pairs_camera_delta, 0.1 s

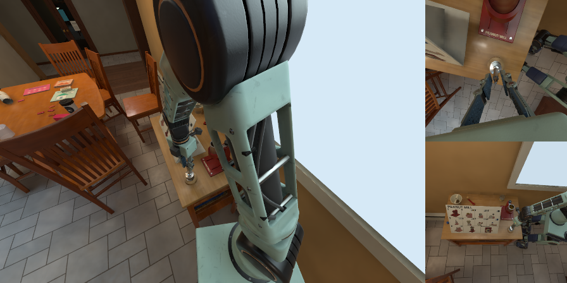R -116 110 655, 0 67 74, 84 40 -36, 26. Base. Head -8 48. Camera 699, 0 -67 -74

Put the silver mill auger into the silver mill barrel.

position x=+0 y=+4 z=+5 rotation rx=+0.2 ry=-0.1 rz=+0.1
